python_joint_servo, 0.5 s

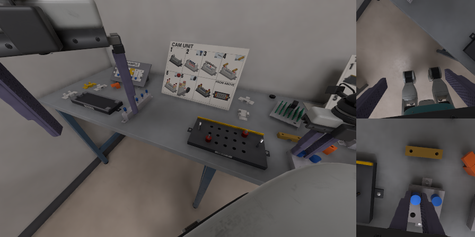R joints 59 137 -69 129 -73 76 -137, 158 -513 41, 0 0 -100, -74 -67 0, 21. L joints 111 14 -68 90 -67 115 -94, 371 31 249, 0 0 -100, 0 -100 0, 128. Torso joints 280. Base. Head -26 43. Camera 145 -36 405, 66 -32 -68, -44 -90 0
right.servo_j([1.035, 2.387, -1.204, 2.259, -1.281, 1.321, -2.396])
right.gripper.move(0.021)
left.servo_j([1.941, 0.241, -1.189, 1.573, -1.171, 2.009, -1.644])
left.gripper.move(0.128)
torso.move(0.280)
base.move(0.000, 0.000, 0.000)
head.move(-0.450, 0.749)

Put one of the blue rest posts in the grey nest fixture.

right.servo_j([1.036, 2.395, -1.177, 2.254, -1.260, 1.345, -2.402])
right.gripper.move(0.000)
head.move(-0.448, 0.749)
